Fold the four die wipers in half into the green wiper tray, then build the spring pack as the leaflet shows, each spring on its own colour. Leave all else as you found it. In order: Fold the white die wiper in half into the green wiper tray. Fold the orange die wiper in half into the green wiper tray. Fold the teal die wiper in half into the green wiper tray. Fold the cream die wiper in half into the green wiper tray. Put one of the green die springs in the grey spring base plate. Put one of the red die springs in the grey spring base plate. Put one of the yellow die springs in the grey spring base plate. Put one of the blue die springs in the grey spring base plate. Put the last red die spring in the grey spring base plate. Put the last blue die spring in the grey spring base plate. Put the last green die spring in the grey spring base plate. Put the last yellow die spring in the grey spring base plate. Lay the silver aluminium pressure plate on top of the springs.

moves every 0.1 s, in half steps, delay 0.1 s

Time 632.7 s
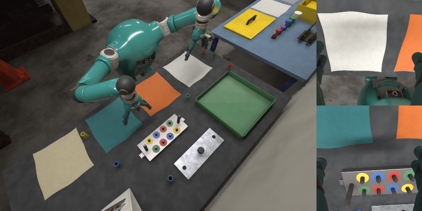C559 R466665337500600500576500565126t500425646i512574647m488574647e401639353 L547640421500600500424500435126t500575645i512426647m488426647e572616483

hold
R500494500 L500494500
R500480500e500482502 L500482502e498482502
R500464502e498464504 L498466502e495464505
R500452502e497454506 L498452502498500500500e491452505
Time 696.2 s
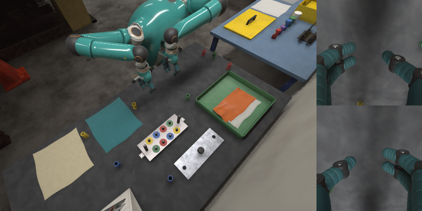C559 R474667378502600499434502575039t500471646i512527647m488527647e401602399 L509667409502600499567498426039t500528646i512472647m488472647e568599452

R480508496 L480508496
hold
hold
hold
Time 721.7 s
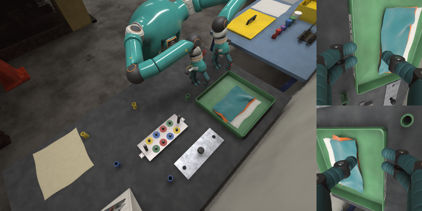C559 R547658379526592470440540570037t500472646i512527647m488527647e465626369 L583659409526592470559460430038t500528645i512473647m488473647e610595488

R418496511513502512500t500499500i500501500m500501500 L425496507513500510500t500501500
R419500507511502511500 L425502507511500509500
R423500505509502509500 L427502508509500509500
R423500503509502507500 L427502506509502507500
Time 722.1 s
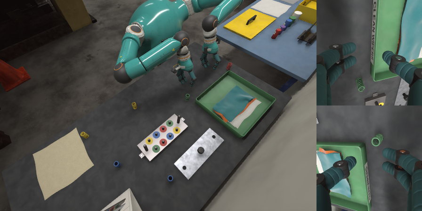C559 R527658381519596478439529574039t500471646i512528647m488528647e451624369 L564658411519596478561471427039t500529645i512473647m488472647e604593480

R421502503511502507500 L423504503509502507500
R421506503511500509500 L421506501509502507500
R423506501509500509500 L422506499509502509500e456496461
R424508499509502507500 L422508499509502509500
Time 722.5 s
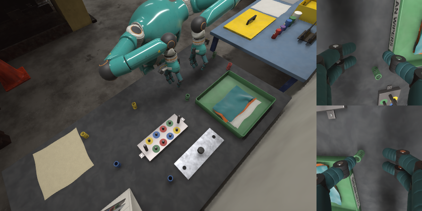C559 R512659381514598484438521575039t500471646i512528647m488528647e434620373 L549660412514598484562479424039t500529645i512473647m488472647e595593471

R422510497509502507500 L422508495509502509500
R420512495511502509500 L422510493509500507500
R420514493511502509500 L423512491509500507500
R418516492509502507500 L421514489509502509500
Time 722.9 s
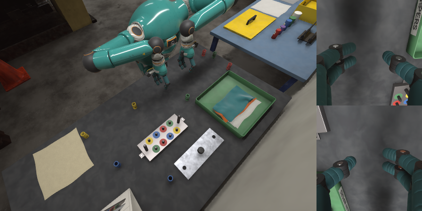C559 R494662381508599491438512578039t500471646i512528647m488528647e416613383 L531662410509599491562488423039t500529645i512473647m488472647e584595462

R416520494509502507500 L421520489509502509500
R420520493509502507500 L423522489509502507500
R429520488507502507500e461460560 L429520488507502507500
R441518487507500507500 L441518487505502507500
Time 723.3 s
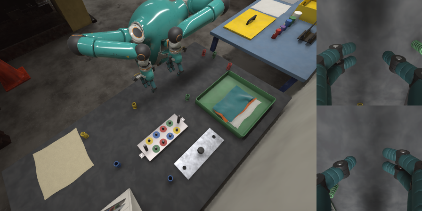C559 R477666379502600497439504579039t500471646i512528647m488528647e403602398 L514666408503600498561497421039t500529645i512473647m488472647e572599454

R455514489505500505500 L457516491504502504500
R473508493 L474510495504500502500
R488504499
hold
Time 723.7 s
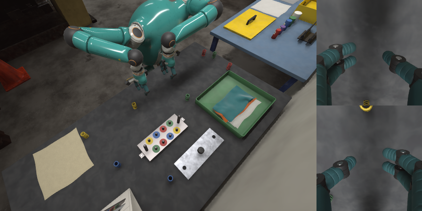C559 R470668377501600500439500579039t500471646i512528647m488528647e401599404 L508668407501600501561500421039t500529645i512473647m488472647e566602451

hold
L500500500
B500499500
B500498500
B500496500
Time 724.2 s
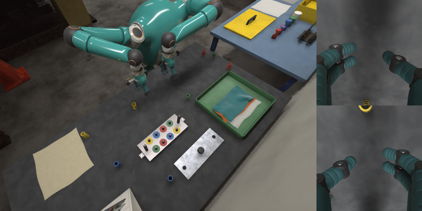C559 R470668377500600500439500579039t500471646i512528647m488528647e400599403 L508668406501600501561500421039t500529645i512473647m488472647e566602451

B500493500
B500491500
B500489500
B500487500
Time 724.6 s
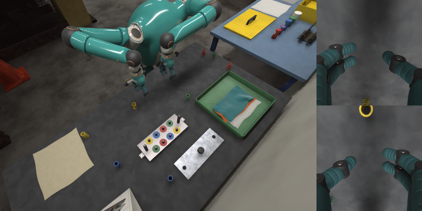C559 R467668375500600500439500579039t500471646i512528647m488528647e398599401 L505668404501600501561500421039t500529645i512473647m488472647e563602449

B500485500
B500483500
B500481500
B500478500
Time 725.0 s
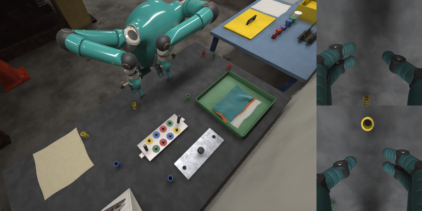C559 R461668370500600500439500579039t500471646i512528647m488528647e392599396 L499668399501600501561500421039t500529645i512473647m488472647e558602444

B500477500
B501475500
B501473499
B500471499
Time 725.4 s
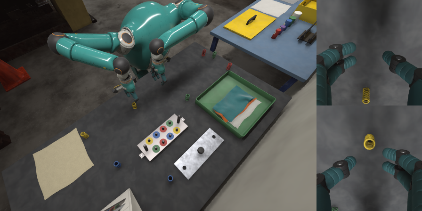C559 R454668364500600500439500579039t500471646i512528647m488528647e384599389 L492668393501600501561500421039t500529645i512473647m488472647e550602437

B500471500
B500469500
B500467500
B500466500
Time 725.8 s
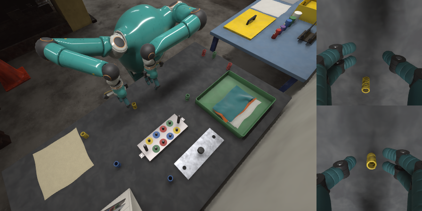C559 R444668355500600500439500579039t500471646i512528647m488528647e373599380 L482668384501600501561500421039t500529645i512473647m488472647e539602428

B500465500
B500464500
B501463500
B501462500
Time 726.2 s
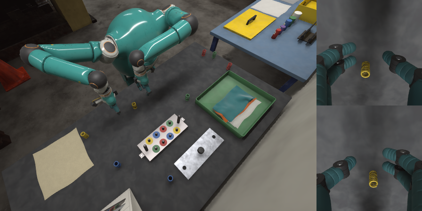C559 R432668345500600500439500579039t500471646i512528647m488528647e361599370 L470668374501600501561500421039t500529645i512473647m488472647e527602418

B500461499
B500461499
B500461500
B500460500
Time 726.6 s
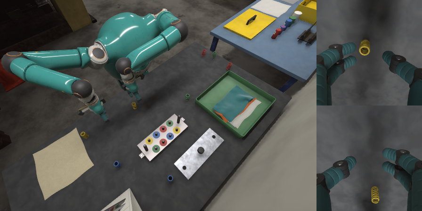C559 R419668334500600500439500579039t500471646i512528647m488528647e348599359 L457668363501600501561500421039t500529645i512473647m488472647e514602406

B500460500
B500460500
B501460500
B501460500
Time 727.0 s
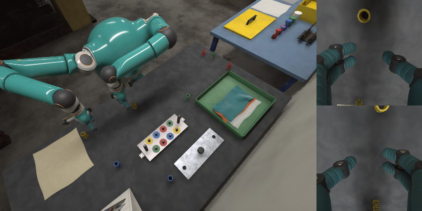C559 R405668322500600500439500579039t500471646i512528647m488528647e334599347 L443668351501600501561500421039t500529645i512473647m488472647e500602395

B500461500
B500462499
B500461499
B500462500
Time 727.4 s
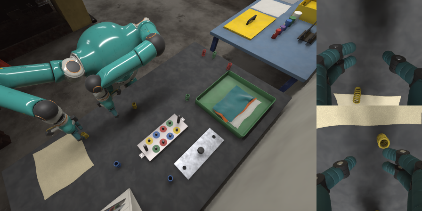C559 R390668310500600500439500579039t500471646i512528647m488528647e321599336 L428668339501600501561500421039t500529645i512473647m488472647e487602383

B500463500
B500464500
B500465500
B501466500
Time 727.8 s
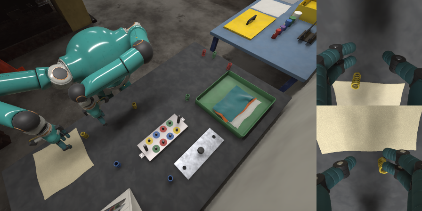C559 R379668301500600500439500579039t500471646i512528647m488528647e309599326 L418668330501600501561500421039t500529645i512473647m488472647e475602373

B501467500
B500469500
B500471500
B500472499
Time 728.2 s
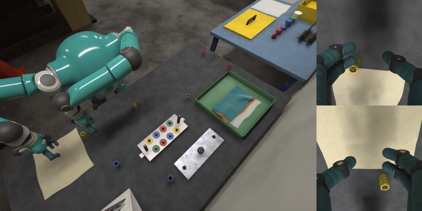C559 R369668291500600500439500579039t500471646i512528647m488528647e298599317 L407668320501600501561500421039t500529645i512473647m488472647e465602364

B500473499
B500475500
B500477500
B500479500
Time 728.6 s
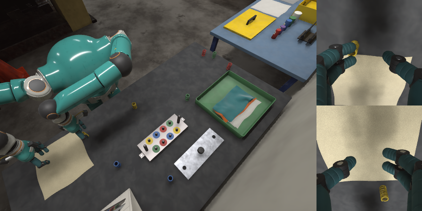C559 R359668283500600500439500580039t500471646i512528647m488528647e290599310 L397668312501600501561500421039t500529645i512473647m488472647e456602357

B500481500
B500483500
B500485500
B500487500
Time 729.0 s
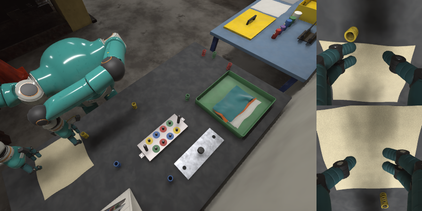C559 R353668278500600500439500580039t500471646i512528647m488528647e284599305 L391668307501600501561500421039t500529645i512473647m488472647e450602352

B501489500
B501491500
B500493500
B500496500
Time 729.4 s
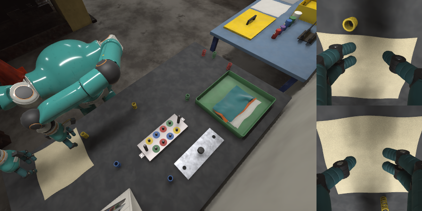C559 R350668276500600500439500580039t500471646i512528647m488528647e281599302 L388668305501600501561500421039t500529645i512473647m488472647e447602349

hold
hold
R500510500 L500508500
R496520500 L498520500
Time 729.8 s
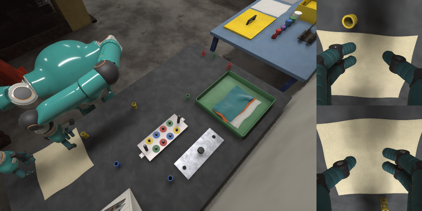C559 R350668275500600500439500580039t500471646i512528647m488528647e281599302 L388668304501600501561500421039t500529645i512473647m488472647e447602349

R494530499 L494532501
R494538499 L492540501
R492546499502500500500 L492546501502500500500
R492550497 L492552501
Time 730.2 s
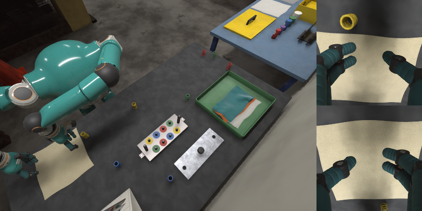C559 R348677275500600500439500580039t500471646i512528647m488528647e281599301 L386677305501600502561501420039t500529645i512473647m488472647e446607347

R492550497502498502500 L492550499500498502500
R492544499 L492542497
R494534499 L494532497
R496522500 L496522500502500500500
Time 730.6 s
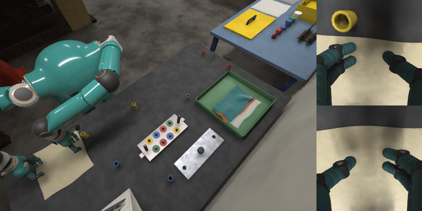C559 R347686275499600501439498579039t500471646i512528647m488528647e282601299 L385686304500600502561501421039t500529645i512473647m488472647e444612345

R498512500 L498512500
L500504500
hold
hold
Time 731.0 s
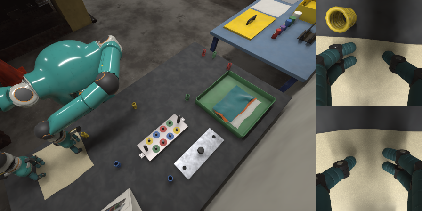C559 R346688275499600501439499579039t500471646i512528647m488528647e282601298 L384688304500600503561502421039t500529645i512473647m488472647e444613345

R498506500 L498506498498500502500
R494514497 L496514498
R496516500 L498516498
R498514500 L500512500
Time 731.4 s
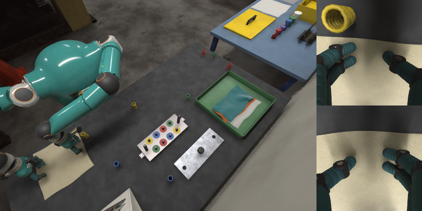C559 R346690274499600501439499579039t500471646i512528647m488528647e283601298 L384691304499600502561502421039t500529645i512473647m488472647e444614345

R500512500 L500510500
R500508500 L500508500
R500506500 L498506500
R500508500 L498508500
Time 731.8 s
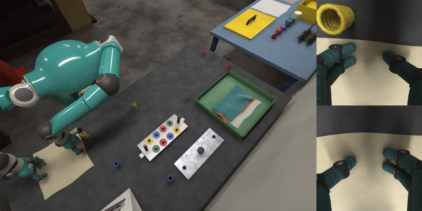C559 R346692274499600501439499579039t500471646i512528646m488528646e283602297 L384692304499600501561501421039t500529645i512473646m488472647e444615345

hold
Rt500501500 Lt500498500i500502500m500502499
Rt500506498i500496499m500496499 Lt500494499i500505499m500506499
Rt500512497i500491498m500491498 Lt500487497i500510498m500511498
Rt500517495i500488497m500488497 Lt500482494i500514496m500514496
Ri500488498 L498508502t500484495i500511497m500510497
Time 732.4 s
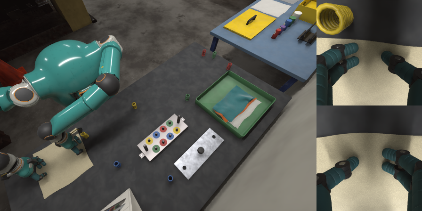C559 R345692275499600502439498579021t500484642i512523645m488522645e283602297 L384692304499600501561501421016t500516642i512482644m488484644e444615345

Rt500506499i500491499m500492499 Lt500493499i500506499m500505499
Rt500500501i500495500m500497500 Lt500501502i500502501m500500501
R502504498500500500500t500498502i500498501m500499501 Lt500504503i500500502
Rt500495502i500501501m500501501 Lt500507503i500497502m500495502
Rt500492502i500503501m500504502 Lt500510503i500494502m500492502
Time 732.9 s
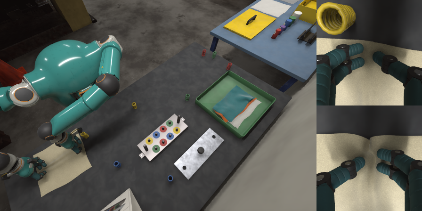C559 R345692275499600502439498579018t500484643i512519645m488519645e283602297 L384692304499600502561502421013t500514642i512484645m488485644e444616345

Rt500491502i500504502m500505502 Lt500510503i500493502m500492502
Rt500491502i500505502 Lt500511503i500492502m500492502
Rt500492502i500505502m500505502 Lt500511503i500492502m500492502
Rt500493502m500505502 Lt500511503i500492502
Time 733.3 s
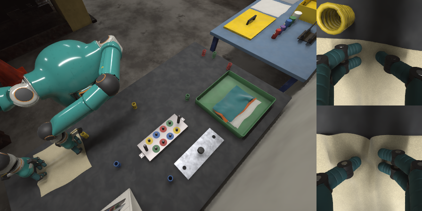C559 R346692274499600501439498579026t500478644i512521646m488521646e283602297 L384692304499600501561502421023t500519644i512480646m488479646e444615345

Rt500493502i500505502 Lt500511503i500493502m500493502
Rt500500501i500500501m500500501 Lt500502502i500499501m500500501
Rt500507498i500495499m500495499 Lt500495499i500505499m500505499
Rt500512496i500491497m500491497 Lt500490497i500509498m500509498
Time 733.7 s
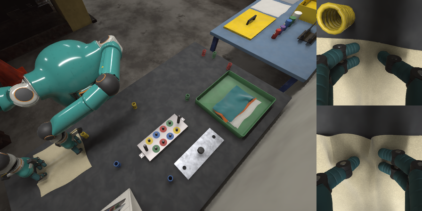C559 R346692274499600501439499579026t500477645i512521646m488521646e283602297 L384692304499600501561502421025t500521645i512478646m488478646e444615345

Rt500512496 Lt500489496i500510497m500510497
Rt500514495i500488496m500488496 Lt500485494i500512496m500513496
Ri500491498m500490498 Lt500490496i500510497
Rt500506498i500494499m500494499 Lt500510505i500494503m500495503
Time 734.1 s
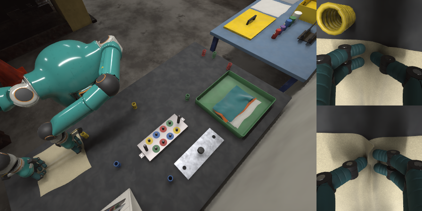C559 R346693275499600502439498579002t500492640i512511643m488511643e283602297 L384693304499600502561502421000t500506639i512490643m488490643e444616345

Rt500500501i500498501m500498501 Li500489504m500490504
Rt500498502i500500501m500500501 Li500487505m500487505
Rt500497503i500501502m500501502 Lt500509503i500488504m500488504
Rt500497502i500502502m500502502 Lt500504502i500496502m500495502
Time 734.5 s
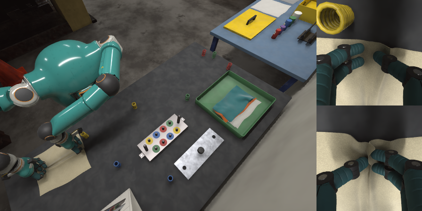C559 R346692275499600501439498579005t500489643i512511644m488511644e283602297 L384692303499600501561502421014t500516644i512484646m488484646e444615345

Rt500496502i500503502m500503502 Lt500504502i500496502m500496502
Rt500494502i500505502m500505502
Rt500496502i500504502m500504502 Lt500499500i500500501m500500501
Rt500496502i500505502 Lt500491497i500507498m500507498
Rt500495503i500505503m500504503 Lt500483493i500512495m500513495
